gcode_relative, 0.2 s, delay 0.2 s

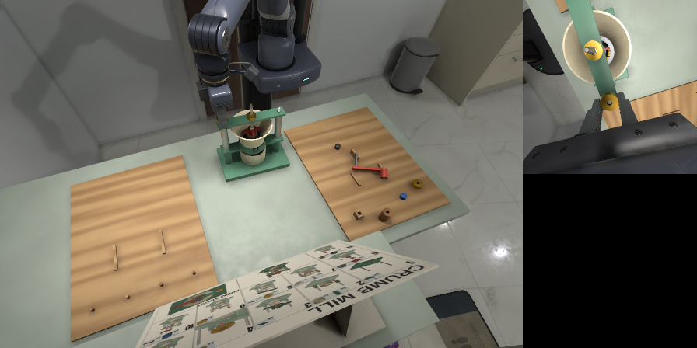R 482 -347 1048, 0 -1 -100, 100 -7 0, 29. Base. Camera 1036 -458 1582, -53 22 -82, 37 93 0

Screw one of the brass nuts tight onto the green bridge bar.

G91 G1 X0.0 Y1.4 Z-0.2 A-0.1 B0.2 C-19.9 S0.0
